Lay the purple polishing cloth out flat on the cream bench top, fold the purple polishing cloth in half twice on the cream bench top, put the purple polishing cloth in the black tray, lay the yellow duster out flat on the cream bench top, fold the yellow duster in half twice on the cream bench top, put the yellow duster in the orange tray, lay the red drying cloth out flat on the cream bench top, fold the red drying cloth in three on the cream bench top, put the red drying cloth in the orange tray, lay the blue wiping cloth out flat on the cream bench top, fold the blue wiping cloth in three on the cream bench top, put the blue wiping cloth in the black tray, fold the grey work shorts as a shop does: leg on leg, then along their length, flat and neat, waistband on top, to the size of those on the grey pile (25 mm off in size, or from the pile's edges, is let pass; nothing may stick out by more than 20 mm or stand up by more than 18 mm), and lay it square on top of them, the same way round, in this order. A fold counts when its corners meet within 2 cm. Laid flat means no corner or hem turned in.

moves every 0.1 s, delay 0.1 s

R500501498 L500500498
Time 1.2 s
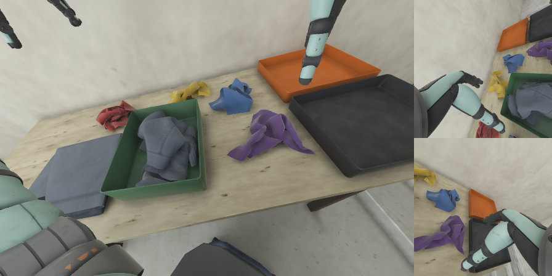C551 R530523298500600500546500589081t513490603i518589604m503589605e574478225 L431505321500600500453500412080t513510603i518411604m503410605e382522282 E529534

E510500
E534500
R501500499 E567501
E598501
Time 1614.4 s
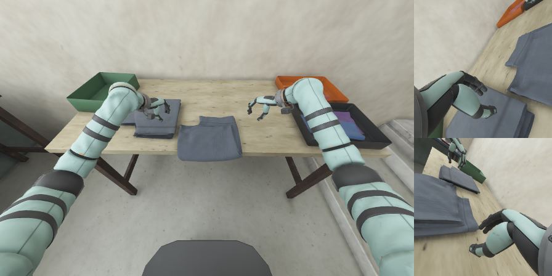C550 R552600365481598501432486572039t513513605i518565605m503565605e595585284 L453600365506599514458515410038t513486605i517435606m503435605e405588280 E500540

R490502470509507502500 L509503471508499497500t500512500
R488502466510509502500 L510504467509498496500
R488503465511509503500 L512504466509498496500
R488504465511509503500e501530464 L512505467509499496500
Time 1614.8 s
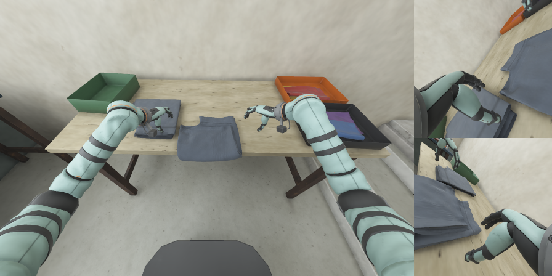C550 R547601353479596518441473576065t513501605i518578605m503578605e599596272 L457601353510596526462528412064t513499605i517422606m503422605e401597271 E500540

R488504465510509503500 L512505467509499496500
R487507467510509503500 L512507467509498496500
R486510470511508504500 L512510469510498496500
R486513472512507505500 L513513471511498496500
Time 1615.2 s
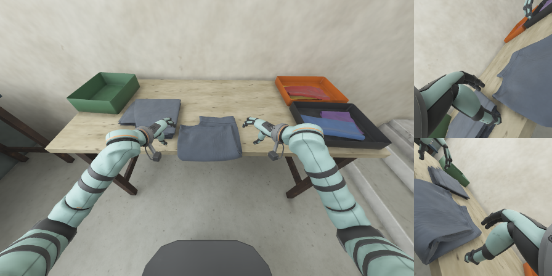C550 R542603339478591537454458578066t513500604i518578605m503579605e598609255 L463603339515590541466543416065t513500605i517422606m503422605e401607257 E500540

R487515474512507505500 L514515473512498496500
R487516476512507505500 L514516474512498495500
R488517477512507505500 L514516475513498495500
R488517477512507505500 L514517475513498495500
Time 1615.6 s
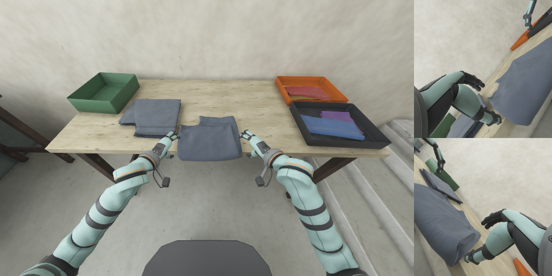C550 R536608329476580555467440573066t513500604i518578605m503579605e587621234 L469609328519580557473560425065t513500605i517422606m503422605e407617238 E500540

R487518477512507505500 L513517474513498495500
R487521482510506504500e476502459 L514519478511498497500
R488525491507503502500 L515524486506499498500
R490526498503501501500 L514527494503500499500
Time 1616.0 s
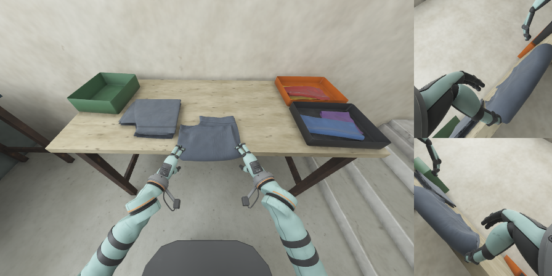C550 R531616321477569569478427565066t513500604i518578605m503579605e575624213 L475616319522568570479574436065t513500605i517422606m503422605e418623217 E500540

R493523501 L512523498
R495515500 L507515499
R497507500
R499503500 L500503499
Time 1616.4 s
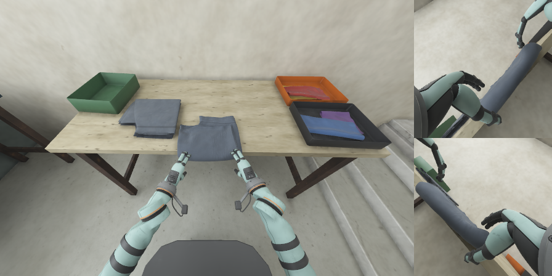C550 R528623321477567570479426564066t513500604i518578605m503579605e570624209 L479623318522566571479575437065t513500605i517422606m503422605e425624211 E500540

hold
hold
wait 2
R500502500 L500503500
hold
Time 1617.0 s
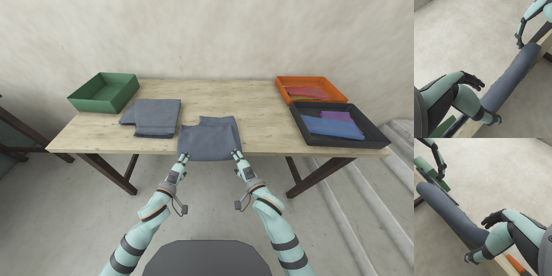C550 R528624321477568570479426564066t513500604i518578605m503579605e570624209 L479623318522566571479575437065t513500605i517422606m503422605e425624210 E500540

L500502500
hold
hold
R500503502501500501500 L500503502t500499500i500501500m500501501
R500504504502501501500t500505500i500497500m500498500 L500504505501499499500t500497500i500502500m500502500
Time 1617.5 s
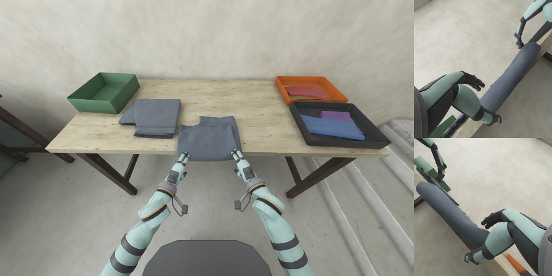C550 R528624321477567570479426564066t513500604i518578605m503579605e570624209 L479624318522567571479575437065t513500605i517422606m503422605e426624211 E500540

R500505507503501501500t500501500i500499500m500499500 L500505508502498499500t500500499i500501500m500501500
R499505509503501501500 L500506510503498499500t500496500i500503500m500502500
R499505510503502501500 L500506511503498499500t500501500i500499500m500499500
R499505510503502501500 L500506511503499499500t500501500m500499500
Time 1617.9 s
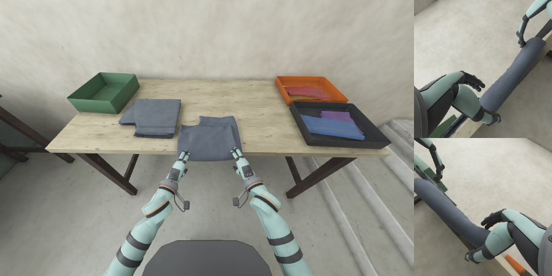C550 R527625326477563574482423561063t513501605i518577605m503578605e567625212 L479625323521563574482577439060t513497605i517424606m503424605e431625212 E500540

R500504510502501500500 L501505510
R501503511501501500500 L500504511501499500500
R500502511 L500502512
R500501510 L501502512
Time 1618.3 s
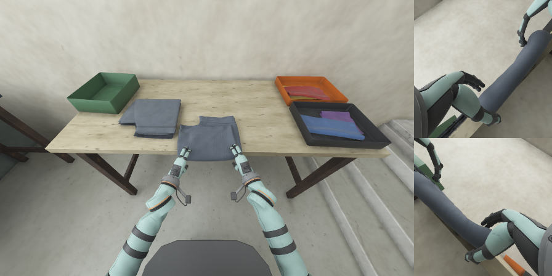C550 R527626330478562575483421559063t513501605i518577605m503578605e566626215 L479627327521562576483579441063t513499604i517423606m503423605e433626215 E500540

R500501510 L500501512
R500502509 L500502511
R500502507 L500502509
R500501505 L501501507
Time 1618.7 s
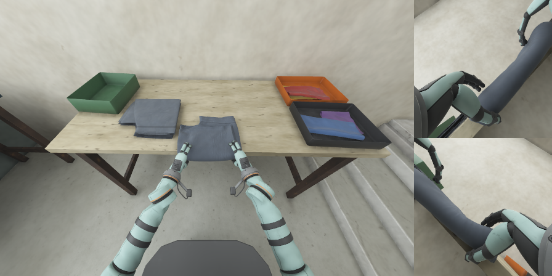C550 R527626335478562575483421559063t513501605i518577605m503578605e565626219 L479627333521562576483579441063t513499604i517423606m503423605e434626220 E500540

hold
R500502500 L500501500
hold
hold
R499500498t500503500i500497500m500497500 L500500498t500497500i500501500m500503500
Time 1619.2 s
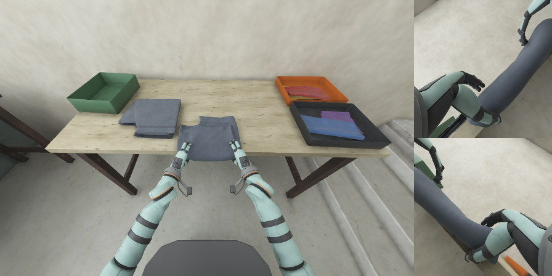C550 R527626336478562575483422560063t513501605i518577605m503578605e565626221 L480626334521562576483579441064t513499604i517423606m503423605e434626222 E500540

R499499497t500505500i500495500m500495500 L500499497t500495500i500504500m500505500
R500499497i500495500m500495500 L500499497t500495500m500505500
R500499497t500505500i500495500m500495500 L500498497500501499500t500495500i500503500m500505500
R499499496501499500500t500505500i500495500m500495500 L500499496t500495500i500503500m500505500
